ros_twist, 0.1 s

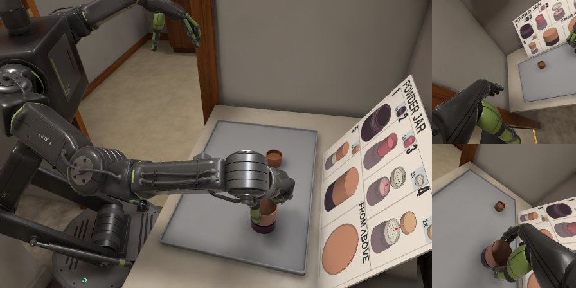R 591 -450 68, 1 -1 -100, 60 80 0, 55, tips 15 10 124, 24 81 125, 6 80 126, -10 40 66, -21 39 60. L 425 -32 282, 0 0 -100, -100 0 0, 96, tips 15 12 123, 21 -106 124, 4 -106 125, -13 -107 122, -28 -104 102. Camera 484 -900 624, 2 77 -63, 99 -9 -7

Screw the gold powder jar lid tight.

right_twist: {linear: {x: 0.000, y: 0.000, z: 0.000}, angular: {x: 0.00, y: 0.00, z: 0.00}}
right_gripper: {position: 0.038}
right_thumb: {thumb_x: 0.010, thumb_y: 0.126, thumb_z: -0.020}
right_index: {index_x: -0.001, index_y: -0.063, index_z: 0.000}
right_middle: {middle_x: 0.000, middle_y: -0.048, middle_z: -0.009}
right_ring: {ring_x: 0.000, ring_y: 0.000, ring_z: -0.020}
right_little: {little_x: 0.007, little_y: -0.001, little_z: -0.024}
left_twist: {linear: {x: 0.000, y: 0.000, z: 0.000}, angular: {x: 0.00, y: 0.00, z: 0.00}}
left_gripper: {position: 0.096}
left_thumb: {thumb_x: 0.000, thumb_y: 0.000, thumb_z: 0.000}
left_index: {index_x: 0.000, index_y: 0.000, index_z: 0.000}
left_middle: {middle_x: 0.000, middle_y: 0.000, middle_z: 0.000}
left_ring: {ring_x: 0.000, ring_y: 0.000, ring_z: 0.000}
left_little: {little_x: 0.000, little_y: 0.000, little_z: 0.000}
